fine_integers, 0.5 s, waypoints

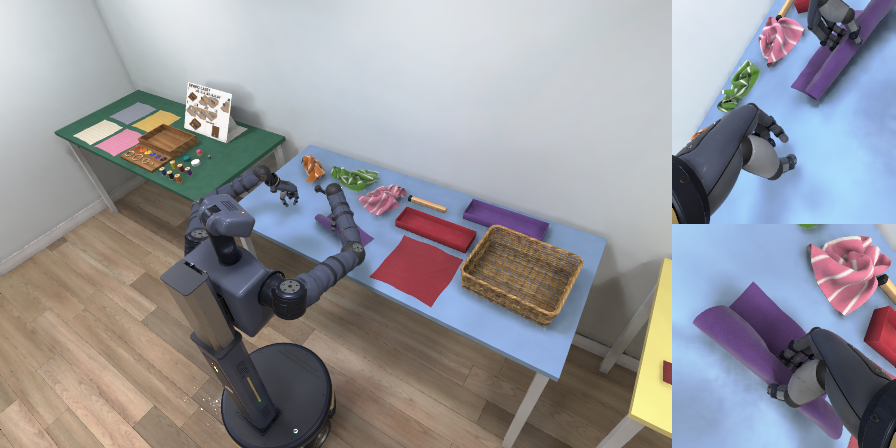R 602 0 46, -43 2 -90, 90 -5 -43, 26, tips 17 19 125, 21 62 126, 3 59 127, -13 56 122, -28 53 110. L 571 249 102, -7 4 -100, -85 51 8, 10, tips 15 -29 124, 15 -65 125, 6 -43 74, -10 -40 66, -21 -39 59. Base. Camera -409 -896 1336, 54 49 -69, 59 -80 -10
60154,-33,4587,-20207,-19179,4404,2592,1708,1936,12516,2148,6157,12649,308,5900,12653,-1279,5616,12240,-2765,5267,10959,57145,24913,10205,15270,-26944,-1121,1030,1488,-2874,12416,1506,-6479,12499,636,-4329,7404,-991,-4013,6586,-2103,-3885,5948,0,0,0

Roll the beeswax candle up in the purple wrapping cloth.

58416,-24,4706,-18216,-17627,6847,1130,1652,4033,12044,2088,5088,12312,374,5217,12387,-1233,5307,12121,-2755,5325,10951,57112,24918,10202,15270,-26941,-1116,1042,1485,-2885,12415,1484,-6485,12491,629,-4343,7428,-996,-4004,6576,-2074,-3882,5951,-1,0,-5
